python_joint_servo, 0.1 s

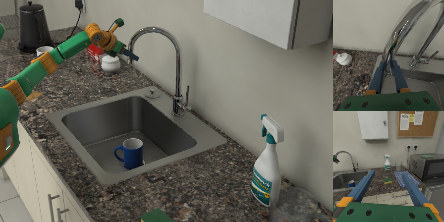R joints -2 51 94 129 -52 95 8, 247 -250 1246, 81 58 -7, 57 -81 -13, 80. L joints 113 93 -82 65 -128 70 24, 318 672 1129, 40 67 -62, 85 -52 -2, 23. Torso joints 822. Camera 811 -969 1859, -18 85 -49, 98 22 1
right.servo_j([-0.032, 0.888, 1.643, 2.258, -0.899, 1.656, 0.146])
right.gripper.move(0.080)
left.servo_j([1.971, 1.616, -1.434, 1.126, -2.234, 1.228, 0.426])
left.gripper.move(0.023)
torso.move(0.822)

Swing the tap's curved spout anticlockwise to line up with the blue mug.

right.servo_j([-0.032, 0.885, 1.641, 2.251, -0.901, 1.660, 0.139])
left.servo_j([1.952, 1.702, -1.423, 1.400, -2.220, 1.330, 0.526])
left.gripper.move(0.019)
